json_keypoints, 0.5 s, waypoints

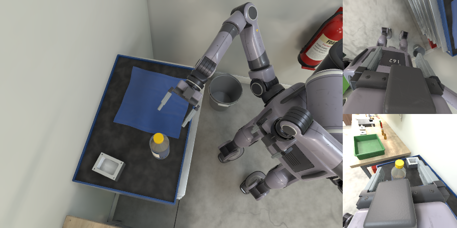R 484 -313 279, 89 33 -32, 41 -88 25, 94. L 274 -55 293, 0 0 -100, 0 -100 0, 94. Camera 655 -55 1070, -20 -31 -93, -84 54 0
{"right": {"points": [377.1, -352.2, 318.2, 459.9, -263.0, 265.1, 507.2, -362.8, 293.4]}, "left": {"points": [274.0, -55.2, 413.0, 273.9, -112.3, 293.0, 274.0, 1.7, 293.0]}}

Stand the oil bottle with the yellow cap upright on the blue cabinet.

{"right": {"points": [375.5, -353.5, 302.0, 454.9, -260.8, 249.5, 496.5, -366.9, 248.7]}, "left": {"points": [273.9, -54.8, 413.1, 273.8, -111.8, 293.2, 273.9, 2.2, 293.1]}}
